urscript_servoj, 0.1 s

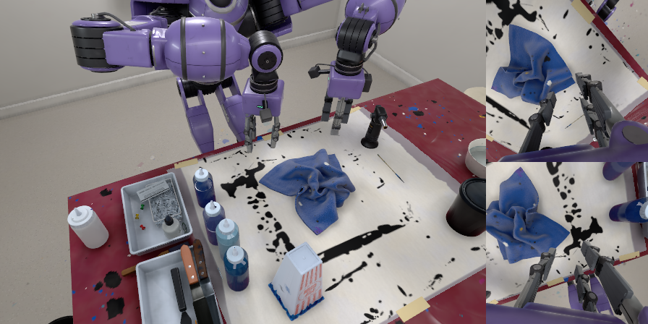R joints 137 65 -90 110 -72 83 108, 540 -56 154, -1 0 -100, -57 -82 0, 46. L joints 147 76 -108 109 111 -78 111, 565 161 153, 0 0 -100, -82 58 0, 47. Torso joints 331. Camera 1089 -334 708, -64 26 -72, 40 92 -3
servoj([2.3923, 1.1310, -1.5670, 1.9210, -1.2559, 1.4544, 1.8778]) # right
rq_move(163) # right
servoj([2.5691, 1.3335, -1.8791, 1.9044, 1.9412, -1.3561, 1.9403]) # left
rq_move(162) # left
set_torso([0.331])

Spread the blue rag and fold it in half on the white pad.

servoj([2.3442, 1.0801, -1.6180, 1.9133, -1.3277, 1.3739, 2.1730]) # right
servoj([2.5475, 1.3254, -1.8927, 1.9333, 1.9155, -1.3166, 2.0564]) # left
